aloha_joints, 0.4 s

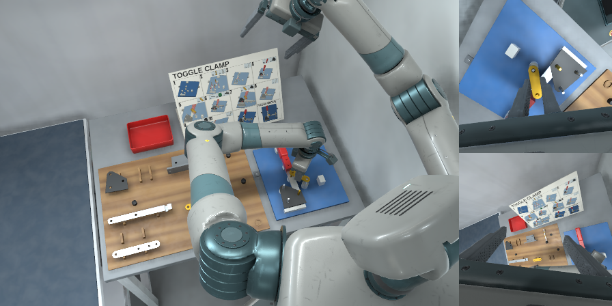R joints 84 -10 -49 69 62 -97 72, 683 221 557, 23 43 -87, -2 -89 -45, 128. L joints 61 21 -93 92 62 -78 -37, 551 55 73, 0 0 -100, -93 36 0, 22. Torso joints 928. Camera -100 211 1292, 50 8 -86, 13 -99 -1
[1.065, 0.365, -1.617, 1.599, 1.085, -1.366, -0.647, 0.17, 1.473, -0.170, -0.855, 1.213, 1.086, -1.692, 1.261, 1.00, 0.928]

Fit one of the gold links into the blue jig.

[1.050, 0.358, -1.623, 1.574, 1.071, -1.348, -0.657, 0.00, 1.473, -0.170, -0.855, 1.212, 1.087, -1.692, 1.261, 1.00, 0.928]
